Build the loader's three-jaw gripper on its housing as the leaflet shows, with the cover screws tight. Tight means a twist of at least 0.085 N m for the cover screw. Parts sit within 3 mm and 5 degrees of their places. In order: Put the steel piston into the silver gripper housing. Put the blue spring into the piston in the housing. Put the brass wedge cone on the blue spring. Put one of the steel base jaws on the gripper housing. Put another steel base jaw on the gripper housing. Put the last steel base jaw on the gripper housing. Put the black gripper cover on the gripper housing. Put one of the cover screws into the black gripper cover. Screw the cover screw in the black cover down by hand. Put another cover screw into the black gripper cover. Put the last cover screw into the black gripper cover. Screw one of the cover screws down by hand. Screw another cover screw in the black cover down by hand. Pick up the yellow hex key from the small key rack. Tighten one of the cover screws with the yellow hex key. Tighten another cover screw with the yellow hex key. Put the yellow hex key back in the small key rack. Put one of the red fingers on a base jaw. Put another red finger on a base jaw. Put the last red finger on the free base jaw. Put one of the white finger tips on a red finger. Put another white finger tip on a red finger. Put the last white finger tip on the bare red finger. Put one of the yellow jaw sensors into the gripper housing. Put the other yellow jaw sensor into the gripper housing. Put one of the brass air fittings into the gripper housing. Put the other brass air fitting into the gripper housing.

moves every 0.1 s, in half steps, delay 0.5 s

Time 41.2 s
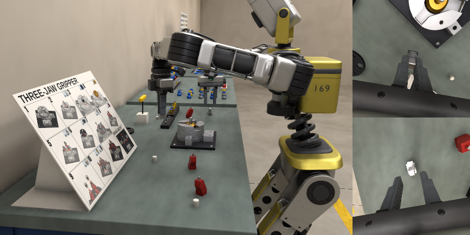C515 R541587629500600500401500485032e610533651 L489574533499600501530501405011e506515463

L533506511500530500500
L531510510500524500500
L521520508500514500500e498502508
L511526504
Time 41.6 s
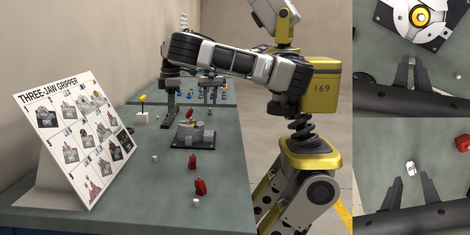C515 R541587629500600500401500485032e610533651 L497574536500600500508500400011e505515464

L504518499
hold
hold
hold
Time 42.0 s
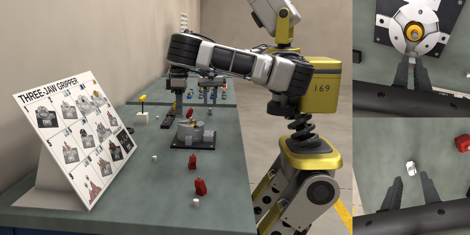C515 R541587629500600500401500485032e610533651 L504576538500600500485500401011e505515467

L500502502
L500506502
L500506502
hold
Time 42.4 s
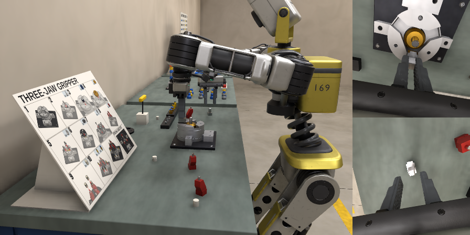C515 R541587629500600500401500485032e610533651 L505579538500600500484500401011e505516467

hold
L500500500502498500500
hold
L498500500
L498502500
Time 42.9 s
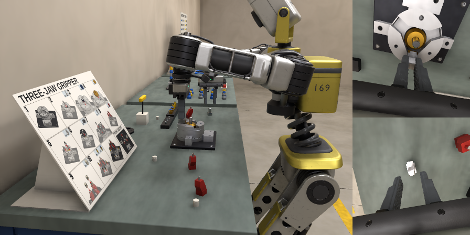C515 R541587629500600500401500485032e610533651 L505580539500600500485500401011e505517467

L500504500
L500504500
hold
hold
L500500500
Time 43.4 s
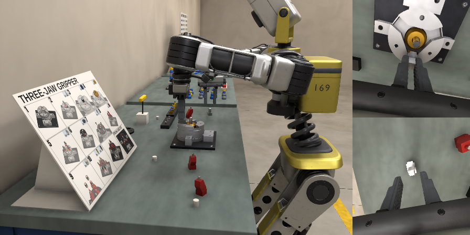C515 R541587629500600500401500485032e610533651 L505580539500600501485501401011e505517467

hold
hold
L502502500
hold
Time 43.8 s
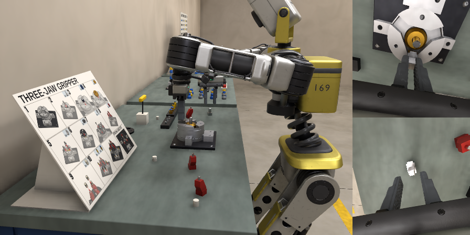C515 R541587629500600500401500485032e610533651 L505581539500600501485501401011e505517467

L502506500
L500508500
L500508500
L500508500
L500508500
L500506500
L500504500
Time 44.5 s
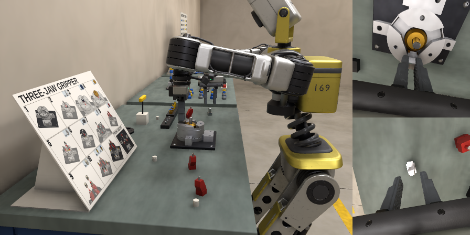C515 R541587629500600500401500485032e610533651 L505582539500600501485501401011e505518467

L500504500
hold
hold
L500504500500500500514
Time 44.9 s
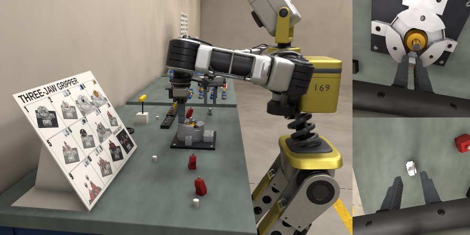C515 R541587629500600500401500485032e610533651 L505584539500600501485501401011e504519467

L500504498500500500513
hold
hold
L500498500
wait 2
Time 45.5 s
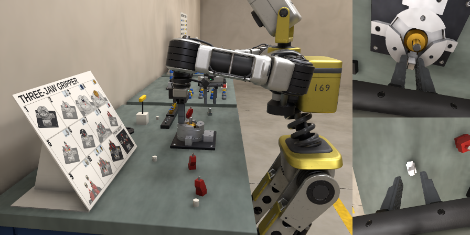C515 R541588629500600500401500485032e610533651 L505584539500600501485501401025e504519467

L500500500
hold
hold
L500480502500500500505
L502460500500500500506
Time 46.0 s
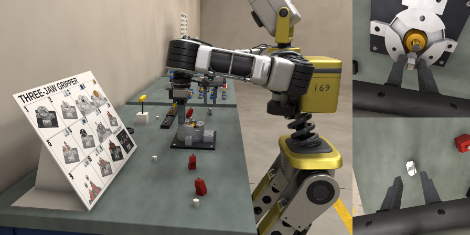C515 R541587629500600500401500485032e610533651 L505584538500600501485501401024e504519467

L502440488
L503434474500498500500
L502452470500486498500
L503480474500474498500
L503496476498468500500
L501500474498466500504
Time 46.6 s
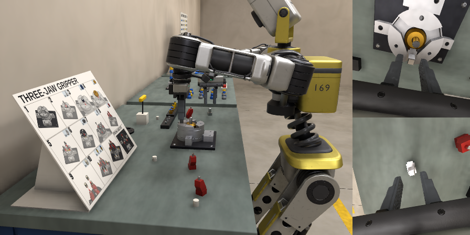C515 R541587629500600500401500485032e610533651 L505578538500600501485501401030e505517466

L502504468500466500500e508490469
L504506462500466500500
L504504460500466500497
L504504460500466500500
